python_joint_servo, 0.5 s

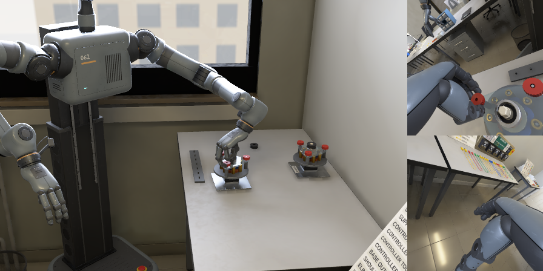R joints -12 117 -36 124 5 -14 104, 443 -406 158, 0 0 -100, 100 0 0, 96, tips 17 -13 122, 29 106 123, 6 107 125, -18 107 121. L joints 34 51 -32 86 97 -86 -81, 539 244 116, 1 0 -100, 28 96 0, 20, tips 16 -27 123, 25 -64 126, 6 -62 124, -13 -41 58. Torso joints 739. Base. Camera 1541 -893 883, -64 65 -40, 71 71 1
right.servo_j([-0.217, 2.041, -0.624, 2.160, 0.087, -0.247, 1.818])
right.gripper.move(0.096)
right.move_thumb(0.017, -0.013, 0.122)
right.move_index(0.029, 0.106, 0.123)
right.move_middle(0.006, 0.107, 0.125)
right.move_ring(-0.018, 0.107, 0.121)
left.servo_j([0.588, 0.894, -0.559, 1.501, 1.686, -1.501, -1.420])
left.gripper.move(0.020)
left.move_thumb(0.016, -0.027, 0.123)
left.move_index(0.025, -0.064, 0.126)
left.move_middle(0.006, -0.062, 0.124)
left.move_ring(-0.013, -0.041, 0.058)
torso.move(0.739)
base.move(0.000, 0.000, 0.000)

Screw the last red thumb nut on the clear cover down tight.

right.servo_j([-0.217, 2.041, -0.624, 2.162, 0.084, -0.249, 1.819])
right.move_index(0.029, 0.106, 0.124)
left.servo_j([0.839, 0.778, -0.786, 1.252, 1.690, -1.840, -2.013])
left.gripper.move(0.005)
left.move_thumb(0.017, -0.030, 0.122)
left.move_index(0.025, -0.061, 0.125)
left.move_middle(0.006, -0.061, 0.123)
left.move_ring(-0.013, -0.042, 0.057)
